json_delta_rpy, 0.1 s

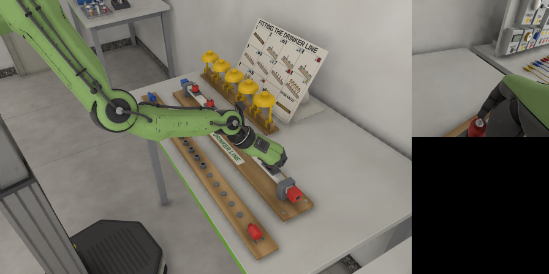R 513 -478 100, 36 15 -92, 38 -92 0, 19, tips 14 23 124, 15 70 125, 6 44 69, -10 42 61. Base. Camera -48 -939 786, 45 63 -63, 78 -62 -7

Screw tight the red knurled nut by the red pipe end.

{"arm": {"position": {"x": 1.1, "y": 0.0, "z": -0.4}, "rotation": {"roll": -1.3, "pitch": 2.7, "yaw": 2.0}, "thumb": {"thumb_x": 0.9, "thumb_y": 0.4, "thumb_z": 0.0}, "ring": {"ring_x": 0.0, "ring_y": -0.2, "ring_z": 1.0}}}
